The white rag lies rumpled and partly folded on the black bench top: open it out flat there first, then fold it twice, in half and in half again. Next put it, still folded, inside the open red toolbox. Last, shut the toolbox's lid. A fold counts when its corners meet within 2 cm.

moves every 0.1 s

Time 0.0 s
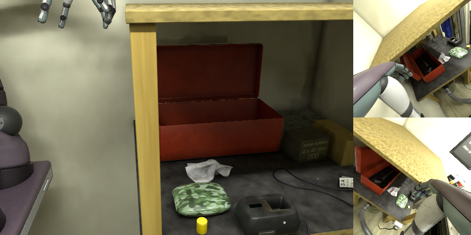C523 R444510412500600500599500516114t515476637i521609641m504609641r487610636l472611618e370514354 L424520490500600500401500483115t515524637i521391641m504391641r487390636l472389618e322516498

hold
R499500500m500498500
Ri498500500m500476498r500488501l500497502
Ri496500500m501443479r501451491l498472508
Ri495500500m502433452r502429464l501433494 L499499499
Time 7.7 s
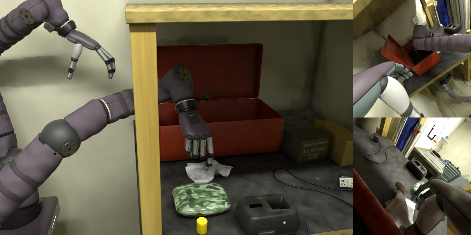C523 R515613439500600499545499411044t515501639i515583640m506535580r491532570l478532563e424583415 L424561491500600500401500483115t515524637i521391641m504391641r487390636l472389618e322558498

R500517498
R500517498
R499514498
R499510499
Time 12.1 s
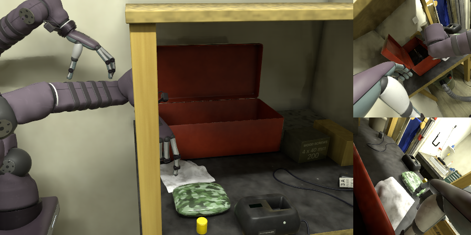C523 R488612433502600498560497420070t515484640i515601641m507535580r491532570l478532562e400559391 L424561491500600500401500483115t515524637i521391641m504391641r487390636l472389618e322558498

R493487496499478499500
R493488496499478499500
R494488496499478499500
R494488496499478498500
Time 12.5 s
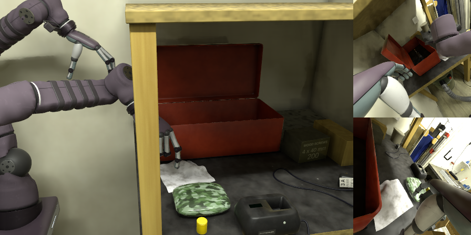C523 R486607432504600496582495443071t515483640i515601641m507535580r491532570l478532562e394556382 L424561491500600500401500483115t515524637i521391641m504391641r487390636l472389618e322558498

R493488496499478498500
R493488496499479499500
R494489496499481499500
R496491497499485499500
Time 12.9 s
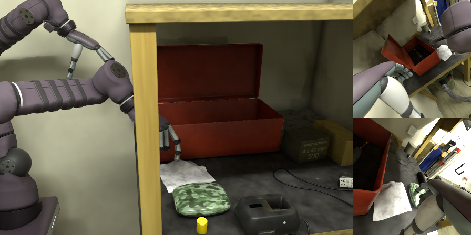C523 R484603430506600496594493466071t515483640i515601641m507535580r491532570l478532562e389555374 L424561491500600500401500483115t515524637i521391641m504391641r487390636l472389618e322558498

R497494498500489499500
R498496499500493500500
R498498499
hold
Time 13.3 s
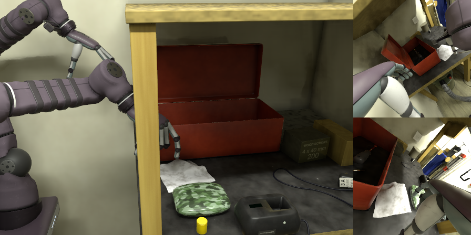C523 R483602430507600496596493474071t515483640i515601641m507535580r491532570l478532562e387554371 L424561491500600500401500483115t515524637i521391641m504391641r487390636l472389618e322558498

hold
hold
R502502501501502500500t500511500i500489500
R506505502501504500500
R513510505501508501500t500510500i500490500
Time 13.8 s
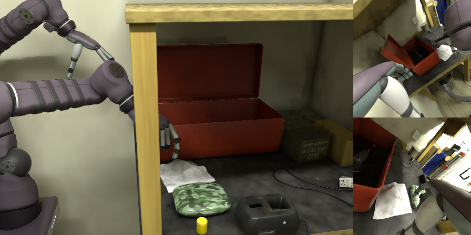C523 R485603431506600497595493471056t515493640i515591641m507535580r491532570l478532562e388554372 L424561490500600500401500483115t515524637i521391641m504391641r487390636l472389618e322558498

R519514507502511502500t500507501i500492500m500500499r500500499l500500499
R524518509502515503500t500501500i500499500m500499500r500501500l500500501
R526522509502516503500t500508500i500490499m500500499r500501498l500500499
R524524509502515502500t500498499i500503500m500500501r500500501l500500501
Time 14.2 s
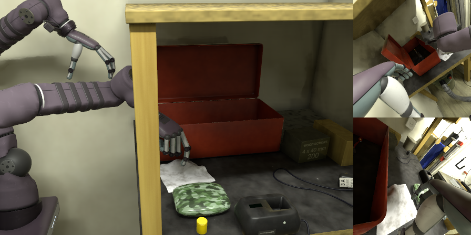C523 R493610434502600499589497454046t516499640i515584640m507535579r491533569l478532562e396557382 L424561491500600500401500483115t515524637i521391641m504391641r487390636l472389618e322558498

R519524506502511502500i500503500
R511521504501507501500r500499501
R505519502
R501515500 L498499499
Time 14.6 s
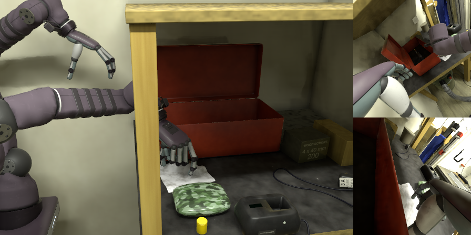C523 R498618436501600500585499447053t516495640i515589641m507535580r491532570l478532563e402559388 L424561491500600500401500483115t515524637i521391641m504391641r487390636l472389618e322558498

R500512499
R500508499
R499504499500501500500
R499502499
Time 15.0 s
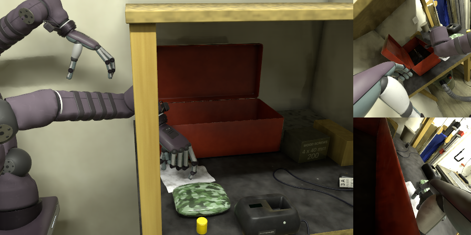C523 R498620436501600500584499446053t515495640i515589641m507535580r491532570l478532563e402560388 L424561491500600500401500483115t515524637i521391641m504391641r487390636l472389618e322558498

hold
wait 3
R497501499
R493501499500502500500
R488502497500504500500
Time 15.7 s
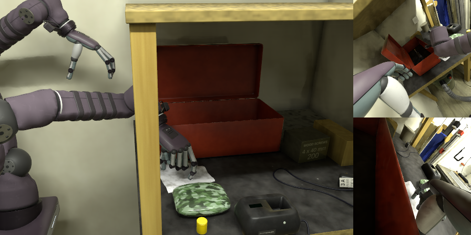C523 R497620436500600500584500445053t515495640i515589641m507535580r491532570l478532563e402559388 L424561491500600500401500483115t515524637i521391641m504391641r487390636l472389618e322558498

R482502496500506499500t499500500
R479502495500507500500i499500500
R477502495499507500500
R477502495499508500500
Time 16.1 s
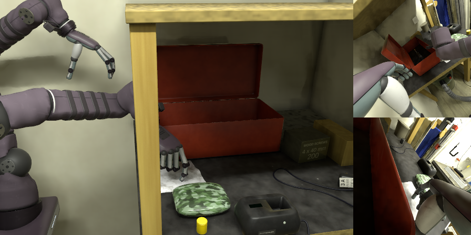C523 R491620435501600500579500439053t515495640i515590641m507535580r491532570l478532563e399558386 L424561491500600500401500483115t515524637i521391641m504391641r487390636l472389618e322558498

R477502495499508500500i500499500
R479502495499507500500
R483502496499506500500
R487502497
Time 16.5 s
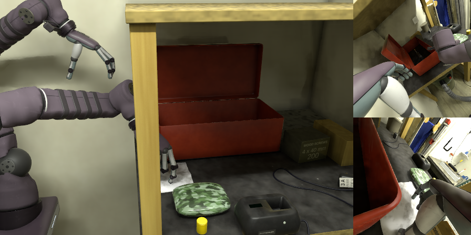C523 R484620433501600500573499432053t515494640i515589641m507535580r491532570l478532563e396557385 L424561491500600500401500483115t515524637i521391641m504391641r487390636l472389618e322558498

hold
hold
Ri501500500
hold
hold
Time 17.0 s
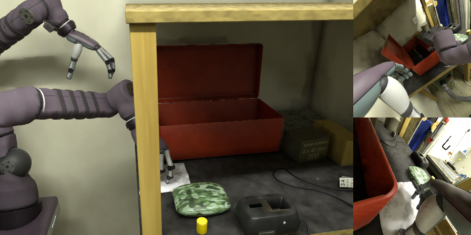C523 R482620433501600500572499431053t515494640i515589641m507535580r491532570l478532563e395556384 L424561491500600500401500483115t515524637i521391641m504391641r487390636l472389618e322558498

R499497499500500500500t500505500i500495500
R498494499
R497488499499498499500t500505500i500495500
R496483499499496499500t500504500i500495500
